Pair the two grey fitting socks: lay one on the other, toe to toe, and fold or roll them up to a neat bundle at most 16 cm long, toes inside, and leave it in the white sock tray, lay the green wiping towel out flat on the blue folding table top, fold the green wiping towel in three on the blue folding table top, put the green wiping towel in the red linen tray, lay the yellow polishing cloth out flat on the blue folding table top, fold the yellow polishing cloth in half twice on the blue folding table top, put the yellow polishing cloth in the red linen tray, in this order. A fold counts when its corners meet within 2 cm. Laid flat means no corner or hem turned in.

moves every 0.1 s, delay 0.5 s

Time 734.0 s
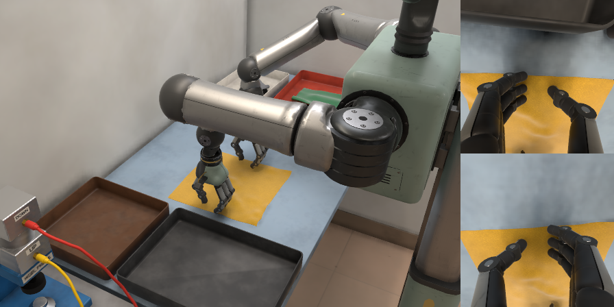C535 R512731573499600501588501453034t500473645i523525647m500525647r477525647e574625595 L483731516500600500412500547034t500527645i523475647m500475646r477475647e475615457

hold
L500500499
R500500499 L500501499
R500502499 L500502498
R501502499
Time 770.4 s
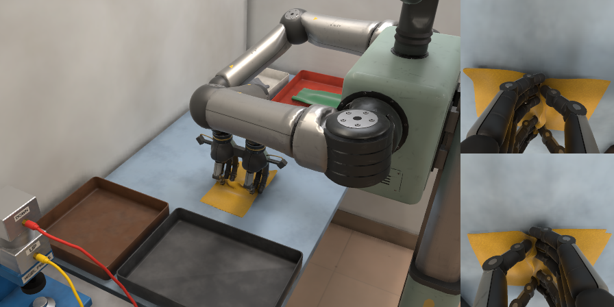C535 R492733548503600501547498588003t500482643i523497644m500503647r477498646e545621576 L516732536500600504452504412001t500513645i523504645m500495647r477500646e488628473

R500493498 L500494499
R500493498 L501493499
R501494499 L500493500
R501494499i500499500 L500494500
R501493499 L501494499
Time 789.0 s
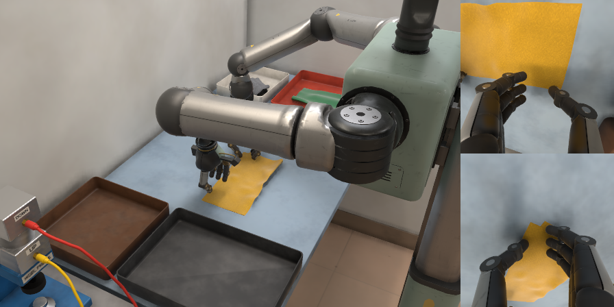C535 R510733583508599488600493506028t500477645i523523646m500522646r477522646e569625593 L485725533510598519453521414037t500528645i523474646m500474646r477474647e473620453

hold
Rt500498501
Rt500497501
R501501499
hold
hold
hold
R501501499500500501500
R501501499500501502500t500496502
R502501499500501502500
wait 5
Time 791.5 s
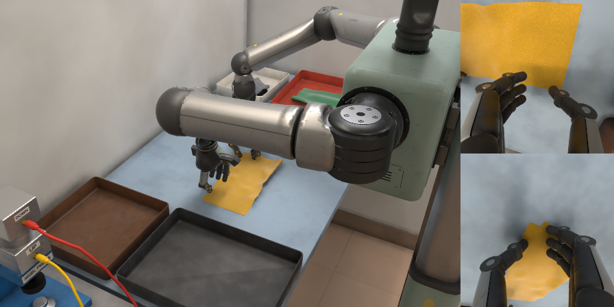C535 R511733583504599488600496505029t500476645i523523646m500522646r477522646e572625594 L485725533510598519453521414037t500528645i523474646m500474646r477474647e473620453

Rt500506498i500499500m500498500r500498500
R500501498t500510497i500496499m500496499r500496499
R500501498500500501500t500512497i500495499m500494499r500494499
Rt500498501i500501501m500502500r500501500
Ri500503502r500503501
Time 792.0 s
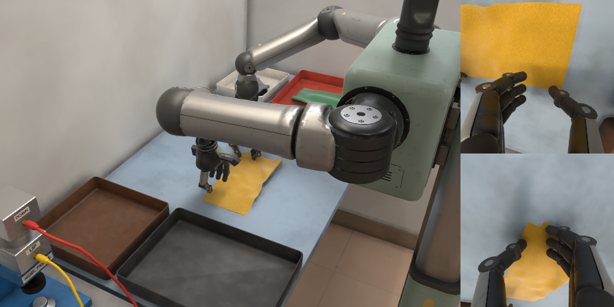C535 R511733583500599488600500505031t500474645i523523646m500522646r477522646e575625596 L485725533510598519453521414037t500528645i523474646m500474646r477474647e473620453

Ri500504502m500504501
Ri500505502
Ri500505502
hold
Ri500506503
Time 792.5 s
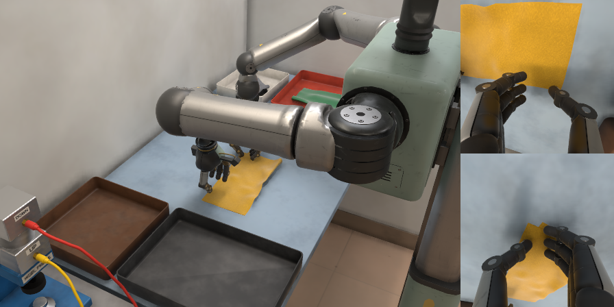C535 R510733583499599489600501505023t500480644i523520645m500521646r477520646e575625596 L485725533510598519453521414037t500528645i523474646m500474646r477474647e473620453

hold
Ri500506503
R501499499i500507502
Ri500507502
R502501498499500499500
R502500498499500498500
R502499497499499498500
R500499497
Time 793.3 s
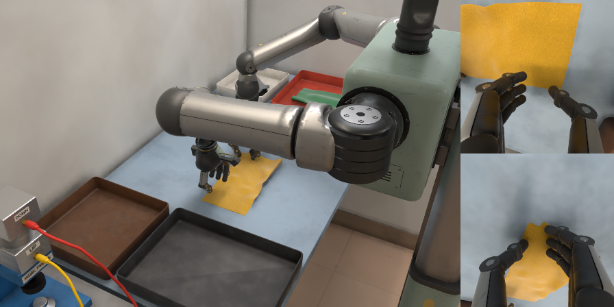C535 R510732583499599489600501505029t500476645i523522647m500523647r477522647e575625596 L485725533510598519453521414037t500528645i523474646m500474646r477474647e473620453

R499500497
Ri500501500
R501501498i500499500
hold
Ri500498500
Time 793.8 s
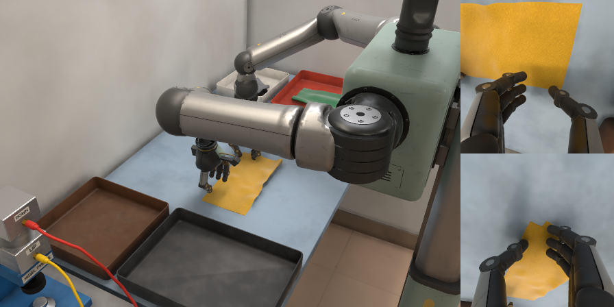C535 R510732582502599488600499506029t500476645i523526648m500523647r477522647e574625595 L485725533510598519453521414037t500528645i523474646m500474646r477474647e473620453

R500501498i500498500
Ri500497500
hold
Ri500497499
Ri500497499
hold
R500500499500500500500i500498500
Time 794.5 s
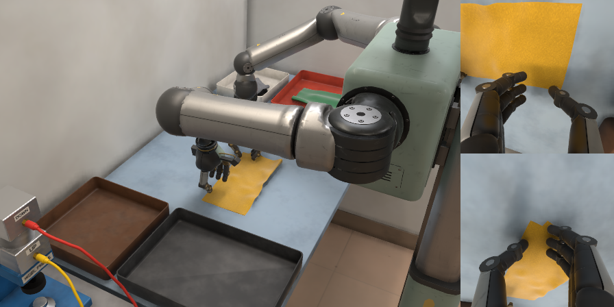C535 R510732582502599488600499506029t500476645i523524647m500523647r477522647e573625595 L485725533510598519453521414037t500528645i523474646m500474646r477474647e473620453

R500501499
hold
Ri500499501
hold
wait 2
R500501499500500499500i500500501
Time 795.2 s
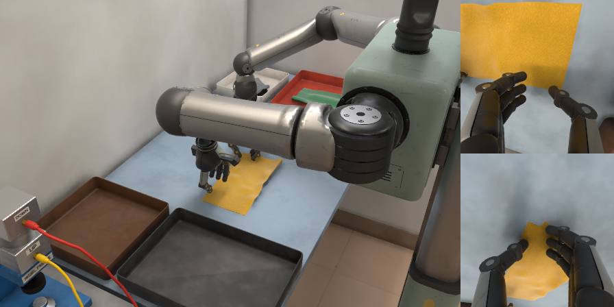C535 R510733582502599488600498505029t500476645i523522646m500523647r477522647e573625595 L485725533510598519453521414037t500528645i523474646m500474646r477474647e473620453

hold
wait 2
Ri500501501
hold
hold
Rt500503500i500497500m500496500r500497500
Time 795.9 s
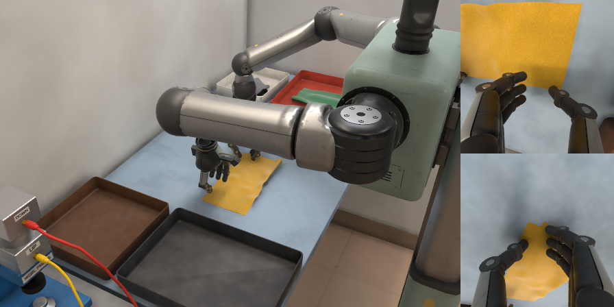C535 R510733582504599488600497505029t500476645i523522646m500523647r477522647e572625594 L485725533510598519453521414037t500528645i523474646m500474646r477474647e473620453

R500501500t500504500i500495500m500495500r500495500
R499501500499500500500t500504500m500495500
R499501500499500499500t500504500i500496500m500495500r500495500
R499501501t500504500i500496500m500495500r500495500
R498501501500499500500t500504500m500495500r500495500
R499501501t500504500i500496501m500495500r500495500
R499501501500500500500t500504500m500495500r500495500
R499501501500500499500t500504500i500497501m500495500r500495500
Rt500504501i500496501m500495500r500495500
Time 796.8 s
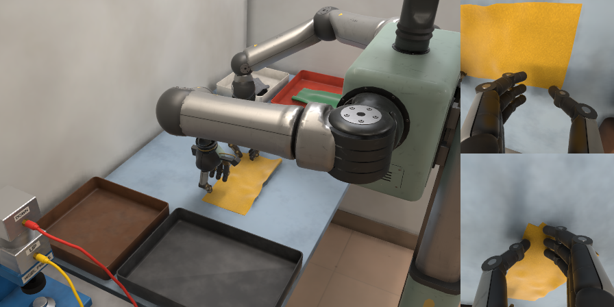C535 R510733582505599488600496505019t500480645i523517646m500517647r477517647e571625594 L485725533510598519453521414037t500528645i523474646m500474646r477474647e473620453

R499502500t500504501i500496501m500494500r500495500 L500499499
R499502501t500505500i500496500m500494500r500495500
R499502501500500499500t500506500i500495500m500494500r500495500
R499501501t500506500m500494500r500494500
R500501501t500506500i500496501m500496499
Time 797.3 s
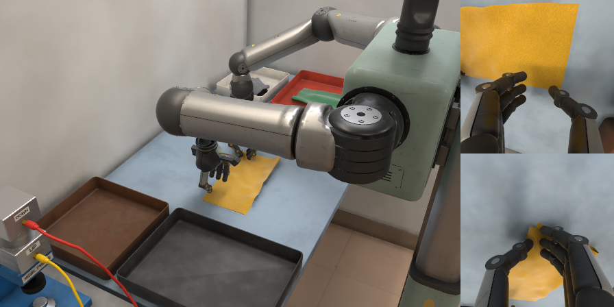C535 R509733584506599488600495506006t500486645i523513646m500509647r477509647e569625593 L485725533510598519453521414037t500528645i523474646m500474646r477474647e473620453

R501502500t500501499i500496500m500496498
Ri500495500
Ri500494500
Rt500504499i500500499m500495498
R500501499t500507497i500500499m500494497r500497498
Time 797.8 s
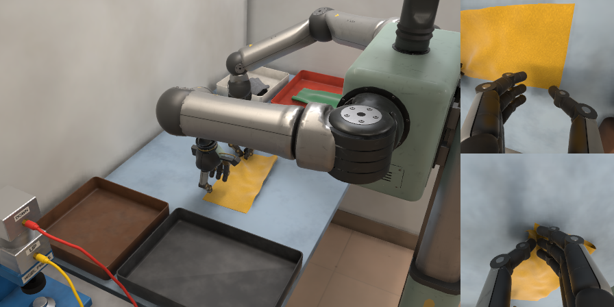C535 R508732584507599488600494506000t500490646i523507646m500507649r477503647e568625592 L485725533510598519453521414037t500528645i523474646m500474646r477474647e473620453

Rt500510496i500499499m500492497r500496498
R501501499t500510496r500496498
hold
hold
hold
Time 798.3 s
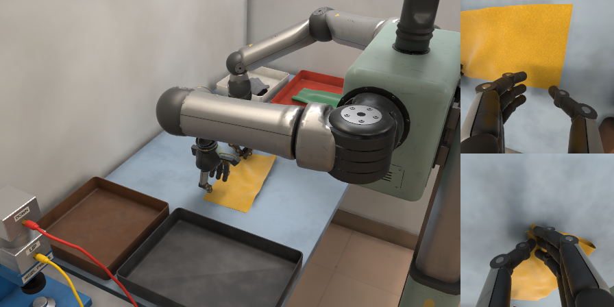C535 R508733585507599488600494506000t500490646i523503646m500507648r477500647e568625592 L485725533510598519453521414037t500528645i523474646m500474646r477474647e473620453

R501499499
R501498499
R501497499t500508497
R501496499t500505498i500502501m500492497r500499500
Rm500493497
hold
Ri500501500
hold
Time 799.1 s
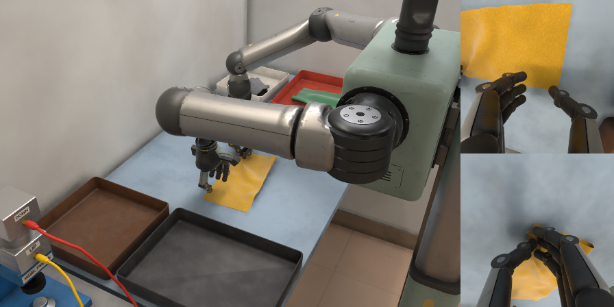C535 R508732585507599488600494506000t500491645i523501645m500508649r477499646e568625592 L485725533510598519453521414037t500528645i523474646m500474646r477474647e473620453

hold
Rt500504498
Rt500500499i500504501m500497498r500505500
Rt500493500i500511501m500506498r500514501
Rt500488500i500516501m500511498r500520500
Rt500488500m500512499r500517500
